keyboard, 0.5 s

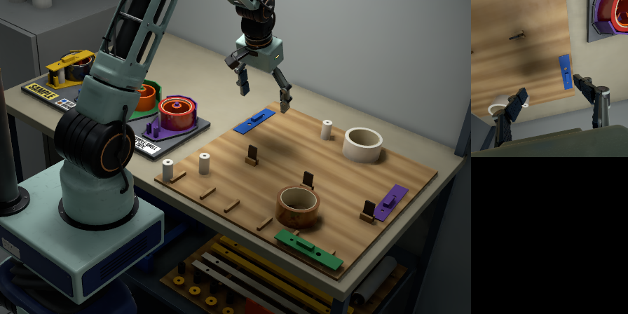R 128 824 1459, 17 96 23, -80 0 60, 111. Base. Camera 954, 4 57 82, 100 -7 0

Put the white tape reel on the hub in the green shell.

> d132 f4 s22 k2 j2
